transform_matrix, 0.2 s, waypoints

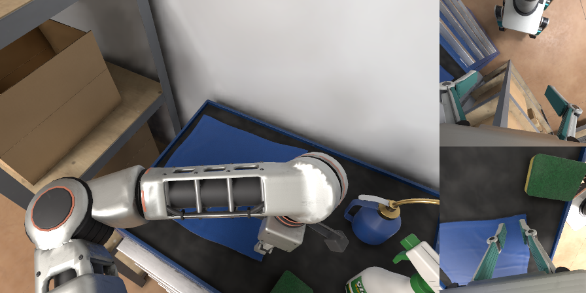R 380 -538 51, 9 13 -99, -82 57 0, 32. L 418 -18 215, 0 0 -100, 0 100 0, 144. Camera 205 -431 659, 58 -10 -81, -24 -97 -5
right matrix: -0.558 -0.824 0.093 0.380 -0.813 0.566 0.135 -0.538 -0.164 -0.001 -0.986 0.051; gripper: 0.032
left matrix: -1.000 0.001 0.000 0.418 0.001 1.000 0.000 -0.018 0.000 0.000 -1.000 0.215; gripper: 0.144

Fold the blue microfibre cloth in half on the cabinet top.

right matrix: -0.558 -0.824 0.093 0.373 -0.813 0.566 0.136 -0.530 -0.164 0.001 -0.986 0.025
